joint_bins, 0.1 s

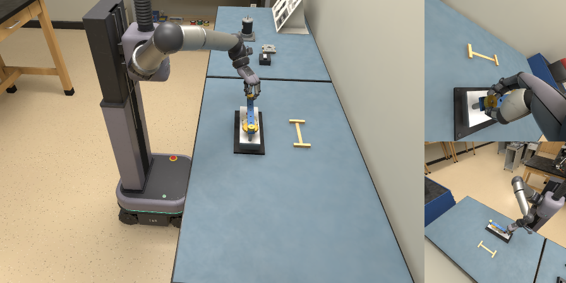R joints 147 40 38 118 87 76 -70, 480 -189 102, 0 0 -100, 68 -73 0, 16, tips 6 25 103, 20 52 104, 4 55 105, -9 35 49. Torso joints 675. Base. Camera 412 -1222 770, -6 75 -66, 100 8 0

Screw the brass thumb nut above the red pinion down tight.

125 123 129 122 135 133 138 0 128 128 128 128 128 128 128 128 128 128 128 128 128 128 128 128
